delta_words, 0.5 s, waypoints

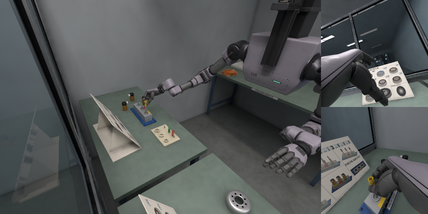R -110 625 1033, -44 73 -53, -79 -3 62, 9, tips 15 31 125, 21 56 126, 5 55 125, -12 43 56, -28 40 51. L 406 506 389, -79 58 -21, 41 75 51, 96, tips 15 12 123, 26 -105 124, 5 -106 125, -16 -106 122, -40 -102 103. Base. Camera 786, 0 54 84, 100 0 0

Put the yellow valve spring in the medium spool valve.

R left 2 down 6 away 2 cw 1 close 9t501512497i499493498m500495498r500499501l500500500 L right 0
